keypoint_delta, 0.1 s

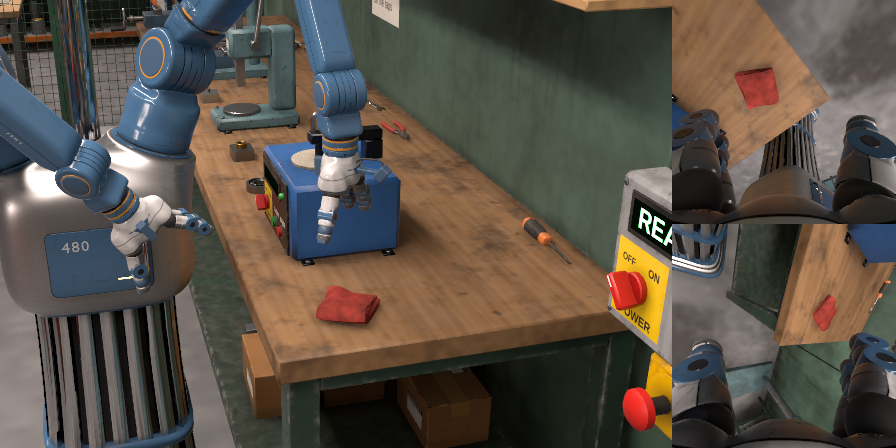R -280 648 1381, 51 80 31, 69 -59 41, 115, tips 0 -71 116, 15 71 117, -15 71 117. L 9 595 1423, 1 100 4, -39 5 -92, 115, tips 0 72 116, 15 -70 117, -15 -70 118. Camera 1682, 0 40 92, 100 0 0

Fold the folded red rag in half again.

R487483489494501493500508493t500500500i500500500m500500500 L482485463508507519504491510t500500500i500500500m500500500
